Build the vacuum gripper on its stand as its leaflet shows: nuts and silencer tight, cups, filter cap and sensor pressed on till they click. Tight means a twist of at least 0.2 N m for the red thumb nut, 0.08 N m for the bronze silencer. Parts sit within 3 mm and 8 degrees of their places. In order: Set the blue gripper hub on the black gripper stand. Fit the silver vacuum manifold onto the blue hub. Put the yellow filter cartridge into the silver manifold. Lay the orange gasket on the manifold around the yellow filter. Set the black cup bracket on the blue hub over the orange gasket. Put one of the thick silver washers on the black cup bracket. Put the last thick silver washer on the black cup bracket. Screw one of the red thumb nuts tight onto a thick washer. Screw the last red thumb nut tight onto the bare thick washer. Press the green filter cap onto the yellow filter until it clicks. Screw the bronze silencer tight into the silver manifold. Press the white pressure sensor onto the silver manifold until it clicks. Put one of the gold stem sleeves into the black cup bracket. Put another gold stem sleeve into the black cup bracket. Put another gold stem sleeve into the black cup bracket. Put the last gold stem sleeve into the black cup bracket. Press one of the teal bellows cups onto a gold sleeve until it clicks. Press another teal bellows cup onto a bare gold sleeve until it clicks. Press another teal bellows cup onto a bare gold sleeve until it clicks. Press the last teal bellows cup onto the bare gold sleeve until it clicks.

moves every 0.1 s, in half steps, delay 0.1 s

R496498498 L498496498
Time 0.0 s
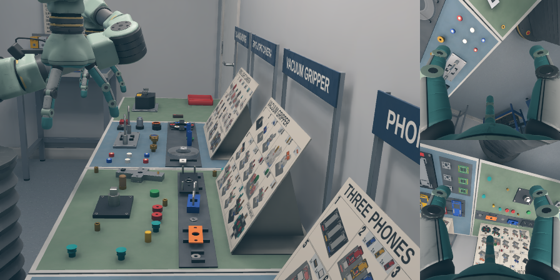C518 R433559466500600500524500597142t500418647i571541647m429541647e403502402 L413574609500600500476500403142t500582647i571459647m429459647e445532549

B501504505
B505514518
B509529535
B513542551
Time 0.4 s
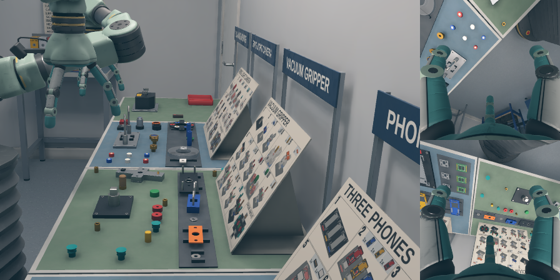C518 R436558476500600501518499598142t500418647i571541647m429541647e409502410 L408573617500600501482501402142t500582647i571459647m429459647e444532558

B515551562
B516555568
L494500502 B516554566
B514547558
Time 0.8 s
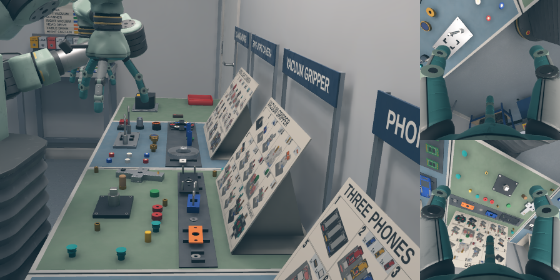C518 R446559512500600499502501600142t500418647i571541647m429541647e430502442 L395575647499600499498499400142t500582647i571459647m429459647e438532595

R491494486 B511536544
B506522527
hold
hold
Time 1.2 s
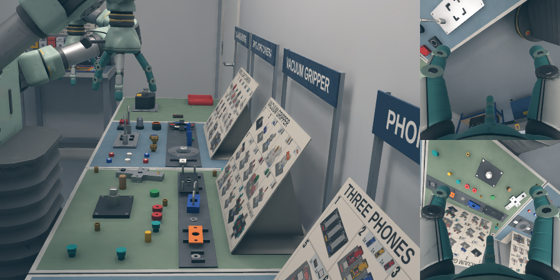C518 R447558530500600499493501600142t500418647i571541647m429541647e438501458 L384575660500600499507499400142t500582647i571459647m429459647e433531612

hold
hold
hold
hold
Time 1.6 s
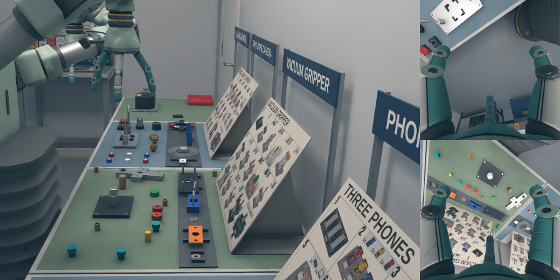C518 R447559528500600500494500600142t500418647i571541647m429541647e438502459 L385574658500600500506500400142t500582647i571459647m429459647e433532612

hold
hold
hold
hold
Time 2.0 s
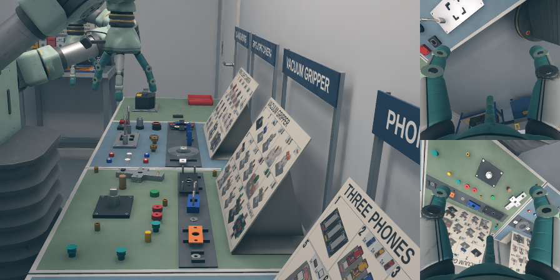C518 R447559529500600500494500600142t500418647i571541647m429541647e438502459 L385574659500600500506500400142t500582647i571459647m429459647e433531612

hold
hold
R503508480t500503500i497498500m503498500 L499482482499498510500t500497500i497502500m503502500
R509520455t500512500i490494500m510494500 L502462460499496522500t500488500i490506500m510506500
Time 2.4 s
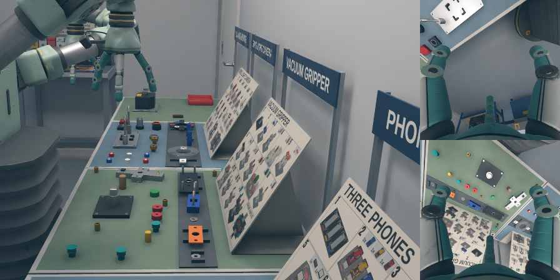C518 R447559529500600500493500600142t500420647i569540647m431539647e438502459 L384574658498600499507499400142t500580647i569460647m431460647e433532612

R519536423i490494500m510494500 L506434428498492538500t500488500i490506500m510506500
R528548398500502500500t500510499i491495499m509495499 L510414405501488552500t500490500i491505500m509505500
R533556382500504500500t500506500i491495500m509495500 L514402391502484562500t500494500i490505500m510505500
R535562378500506500500t500505500i490494500m510494500 L513400385502482566500t500495500i490506500m510505500
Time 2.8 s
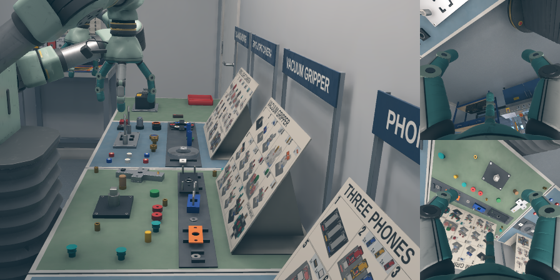C518 R451565516500600500494500600116t500433647i557533647m443533647e440506446 L385563647476597499511502401117t500567647i557467647m443467647e441534599

R535562376500506500500t500505500i490494500m510494500 L513400383504480568500t500495500i491506500m509506500
R533564376500506500500t500507500i490494500m510494500 L513402383504478568500t500494500i491506500m509506500e541542387
R533562376500506500500t500508500i490494500m510494500 L517404381504476570500t500493500i490506500m510506500
R533564374500506500500t500508500i490494500m510494500 L519406379504474570500t500492500i490505500m510505500
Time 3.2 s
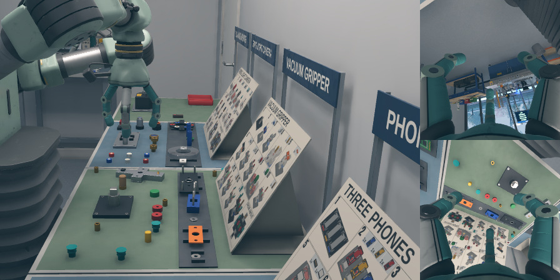C518 R457577495500600500498500600089t500442647i543525647m457525647e440513428 L387546626439579496521512403091t500559647i544475647m456475647e447540582

R535564374500506500500t500508500i490494500m510494500 L523410374504470568500t500491500i490505500m510506500
R535564374498506500500t500509500i490494500m510494500 L525414374504466564500t500491500i496502500m504502500
R535562374498506500500t500509500i489494500m511494500 L528422372507458558500t500492500i496502500m504503500e510536425
R535562376498506500500t500511500i489494500m511494500 L532432370513452549500t500491500
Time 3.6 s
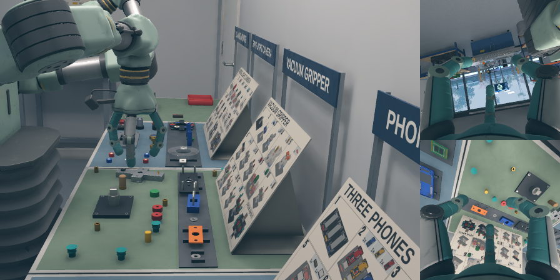C518 R463587475500600500501500600063t500453647i531518647m469518647e437520412 L391532606418555485533524409073t500548647i537478647m463479647e450548569

R535560380500506498500t500512500i489494500m511494500 L542446367519446543500t500497500i493504499m507504499
R531558388t500512500i489494500m511494500 L546460371522444535500t500488498i482510495m518510495
R523544414500504500500t500512500i495497500m505497500 L546476397520450525500t500497499i497502499m503502499
R515528443t500513500i495497500m505497500 L540492428517462517500t500498500i505497501m495497501e501522482
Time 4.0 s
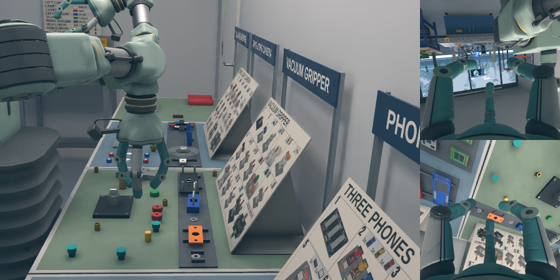C518 R468595459500600501503499600038t500467647i521512647m479512647e431528399 L398526588415543470548540422050t500539646i526485644m474485644e451551559

R506514470i499499500m501499500 L531502454513472509500e502532506
R503508482t500506497i489494495m511494495e500508496 L524504469508476508500i506497501e502570570
R503506486t500503500i499500500m501500500e498500496 L522506471508478506500e496602630
R503506486t500506498i493496497m507496497e498502496 L524508469508480508500m499499500e482612673
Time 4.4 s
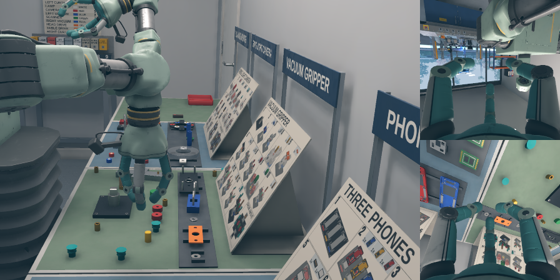C518 R469598455499600500504500600022t500477645i515509645m485509645e430530397 L403526581418541460556547432065t500541647i535480646m465480647e451559566

R501502490t500512496i488493494m512493494 L530514462510480505500e458600707
R500500494t500499501i503501501m497501501 L536522458510478503500e440572708
Rt500496502i508504503m492504503 L541528453510474499500e433542688
L545534453510474497500e440516644
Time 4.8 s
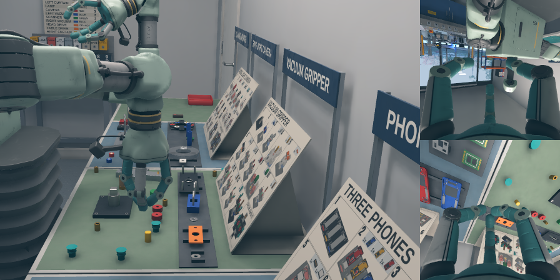C518 R470598453500600500504500600022t500479646i516509646m484509646e429530396 L410529573423542453563553443066t500541647i535480646m465480647e445572596

Rt500499501 L559542444514470491500e441492624
L574556435517466485500e439468618
L588568429523466477500e440448608
L596580430524468473500e447436589
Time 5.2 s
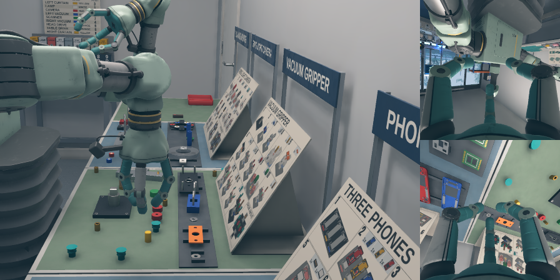C518 R470598453500600500504500600026t500479647i519510646m481510646e429530396 L420537564432550446573553457066t500541647i535480646m465479647e436570614

Re504500504 L600586434526474468500e463428558
Re504500504 L602588436528478468500e478426533
L602588438530482466500e498434504
L602588438532484466500
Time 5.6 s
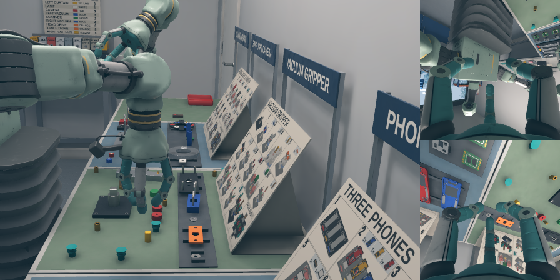C518 R470598453500600500504500600026t500479647i519510646m481510646e429530396 L439553553450570449586545476066t500541647i535480646m465479647e431559621

L603590440534488466500
L605590440534490466500
L605590442534492468500
L605590442534492468500
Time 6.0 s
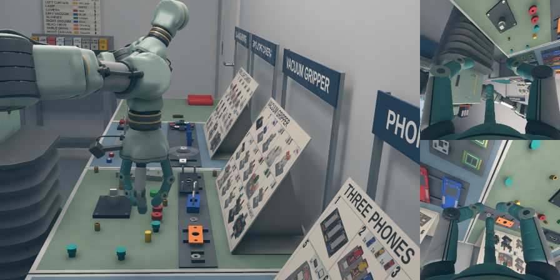C518 R470598453500600500504500600026t500479647i519510646m481510646e429529396 L453566546463583459593534486066t500541647i535480646m465479647e436554615

L603592444536494468500
L601594444536494468500
L599596446536496468500
L597600448536496468500
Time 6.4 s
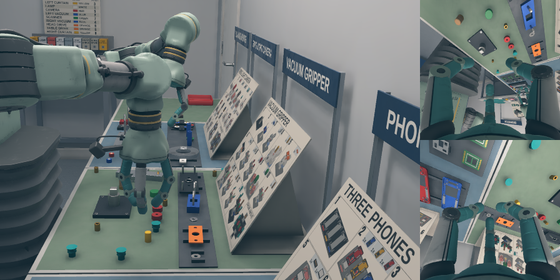C518 R470598453500600500504500600026t500479647i519510646m481510646e429529396 L470582538478594475598521494066t500541647i535480646m465479647e442552603

L593606450536498468500
L587610455532498470500e533530412
L574610460527498474500e527546420
L556606469521498479500
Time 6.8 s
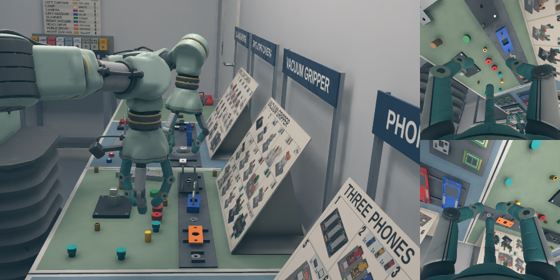C518 R470598453500600500504500600026t500479647i519510646m481510646e429529396 L486601531494600495600506498066t500541647i535480646m465479647e447556590

L537592478515500485500
L521574487509500489500
L510548493
hold
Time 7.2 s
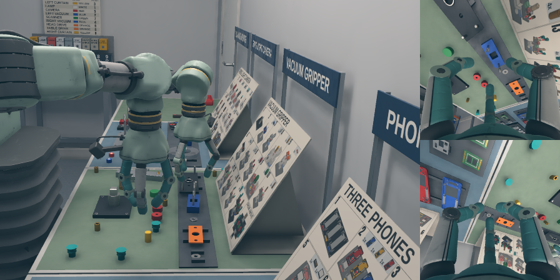C518 R470598453500600500504500600026t500479647i519510646m481510646e429529396 L490613528499600500600501498066t500541647i535480646m465479647e449562585

hold
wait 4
R496496502 L496496502
L494494502
R494494504
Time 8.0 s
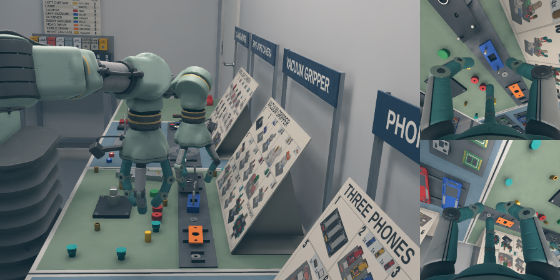C518 R470598453500600500504500600026t500479647i519510646m481510646e429529396 L490614528500600500600500498066t500541647i535480646m465479647e449563585

hold
hold
hold
hold
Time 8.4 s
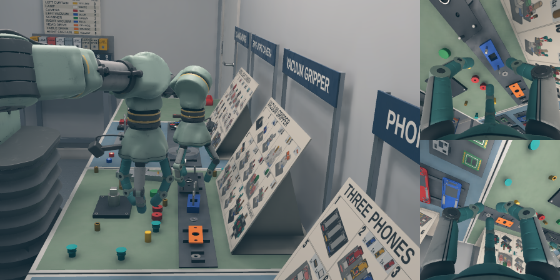C518 R469598453500600500504500600026t500479647i519510646m481510646e429529396 L490614528500600500600500498066t500541647i535480646m465479647e449563585

L498498502
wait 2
L498512502
L498528502
L500548504
L500560504
L498564504
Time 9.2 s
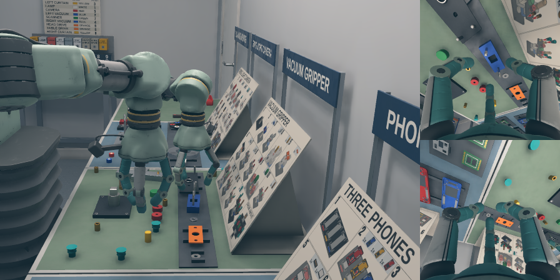C518 R469598453500600500504500600026t500479647i519510646m481510646e429529396 L491619528500600500600500498066t500541647i535480646m465479647e449567585

L498560502
L498548502500500498500
L498534502
L496520500
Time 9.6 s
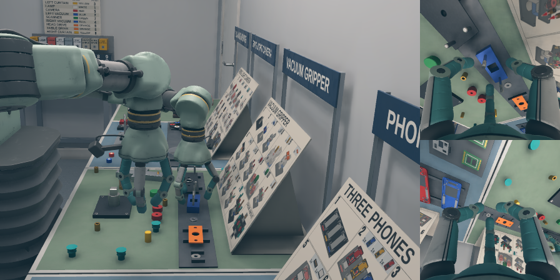C518 R469598453500600500504500600026t500479647i519510646m481510646e429529396 L491628529500600500600500498066t500541647i535480646m465479647e448573585

hold
hold
hold
L498498502
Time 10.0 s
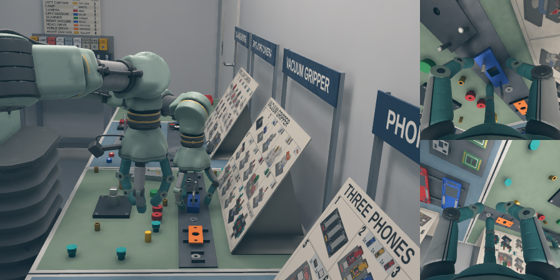C518 R469598453500600500504500600026t500479647i519510646m481510646e429529396 L491630528501600500600499498066t500541647i535480646m465479647e448574585

hold
Lt500486500i490506501m510506501
hold
Li489506500m511507500
Lt500496500i491505499m508505499
Lt500494499i488508497m511507497
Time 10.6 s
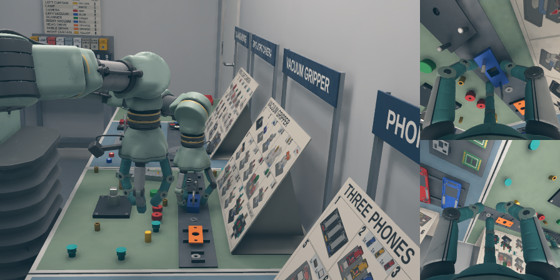C518 R469598453500600500504500600026t500479647i519510646m481510646e429529396 L491630528500600500600500498044t500529647i526484648m474484648e448574585

Lt500492498i488509497m513509496
Lt500489497i488511496m512511496
Lt500486496i491511496m509512496
Lt500483494i495512496m505512496
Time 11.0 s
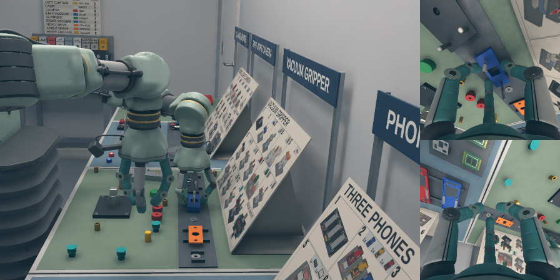C518 R469598453500600500504500600026t500479647i519510646m481510646e429529396 L491630528501600500600499498033t500530648i517487647m483487646e448574585

Lt500480492i500512496m501512496
hold
hold
hold
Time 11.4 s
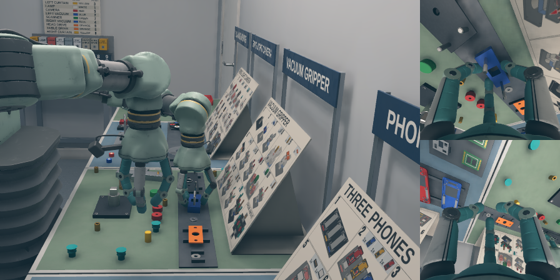C518 R469598453500600500504500600026t500479647i519510646m481510646e429529396 L491630528501600500600499498033t500530648i518487646m482487646e448574585

Lt500494498i506500501m493501501
L496494502t500492497i509501502m489501502
L492478500t500489496i512501502m487502502
L482458501t500486495i511504502m488504502
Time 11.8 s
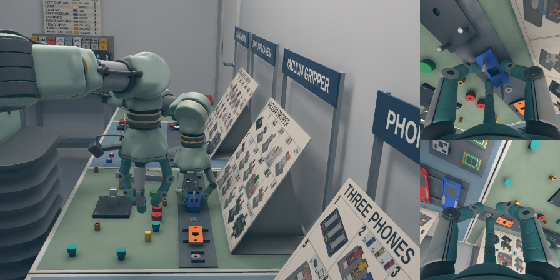C518 R469598453500600500504500600026t500479647i519510646m481510646e429529396 L490629528500600500600500498042t500529647i525485648m474485648e448573585

L456442499t500484495i506507501m495507501e499476518
L424434497500498500500t500484495i498511499m503510499e496480528
L393440492500496500500
L375448491500494500500t500499500
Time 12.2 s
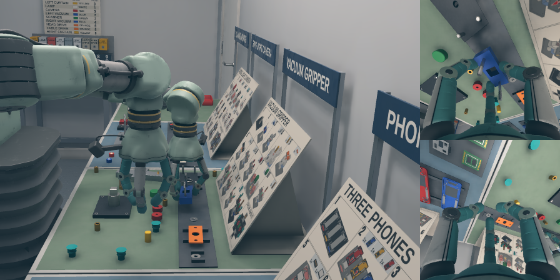C518 R469598453499600500504500600026t500479647i519510646m481510646e429529396 L479620528501600500600499499046t500527647i528484649m471485649e447570589

L365458490500494500500t500499499m503510498
L363462492500494502500t500497498
L363464490500494502500t500491496
L363464492500492502500t500484495i497505499m502507499
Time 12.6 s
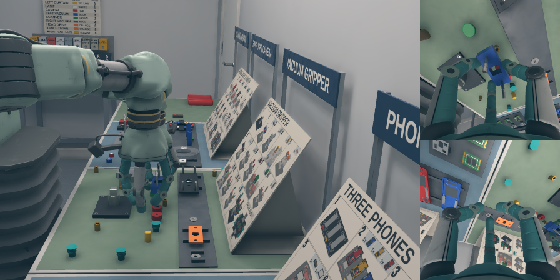C518 R469598453500600500504500600026t500479647i519510646m481510646e429529396 L461615526501600500600499502046t500533648i528489649m471489649e446570593

L367472492t500479493i496505499m502508499e502496496
L377482491500494502500
L407502493
L442516495t500497499
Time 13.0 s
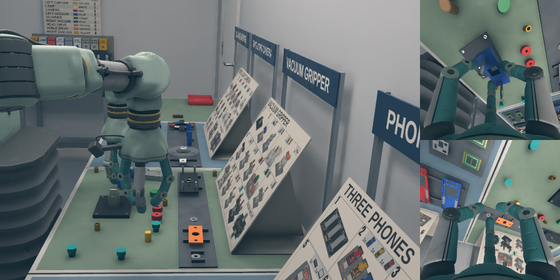C518 R469598453500600500504500600026t500479647i519510646m481510646e429529396 L441612524501600500600499506046t500529647i527485650m470487650e446570592

L472520500t500495499
Lt500493499
Lt500487497
Lt500481494
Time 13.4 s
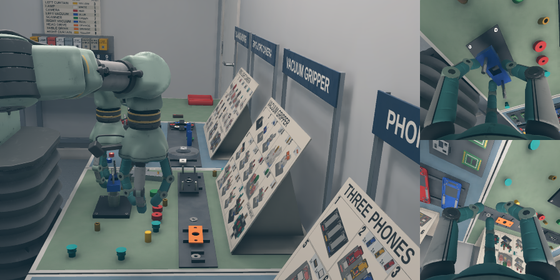C518 R470598453499600500504500600026t500479647i519510646m481510646e429529396 L439614524500600500600500506046t500532648i527487649m470490650e446572591

Lt500477492
hold
hold
hold
